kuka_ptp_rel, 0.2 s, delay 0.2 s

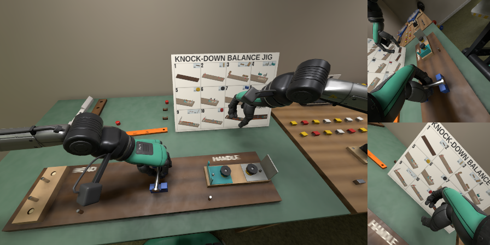R joints 92 80 -81 133 -115 65 -134, 451 -224 121, 0 1 -100, 98 20 0, 30, tips 15 24 124, 24 70 125, 7 69 125, -10 40 66, -21 39 59. L joints 106 61 -109 138 87 -42 -8, 314 50 53, 1 0 -100, -13 99 0, 0, tips 15 -41 123, 24 -55 126, 6 -54 125, -10 -42 58, -21 -41 53. Torso joints 234. Base. Head -5 38. Camera 145 -8 437, 69 -7 -72, -9 -100 1

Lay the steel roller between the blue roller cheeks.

R: GRIP(30.4)
L: PTP_REL {A1 -0.08, A2 -0.06, A3 0.01, A4 0.09, A5 -1.24, A6 -0.05, A7 2.42}
L: GRIP(1.3)
L: SET_thumb({thumb_x -0.1, thumb_y 1.3, thumb_z 0.1})
L: SET_index({index_x 0.1, index_y -1.2, index_z 0.0})
L: SET_middle({middle_x 0.0, middle_y -1.6, middle_z 0.1})
L: SET_little({little_x -0.1, little_y 0.4, little_z 1.3})
